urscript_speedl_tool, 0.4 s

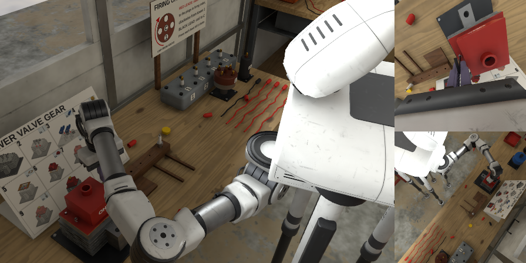R -221 767 697, 0 100 1, -72 0 -70, 4. Base. Camera 957, 3 64 76, 100 -5 0

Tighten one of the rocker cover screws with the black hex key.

speedl(in_tool([0.002, -0.001, -0.031, -0.01, 0.00, -0.64]), a=5)
rq_move(255)
set_base([0.000, 0.000, 0.000])
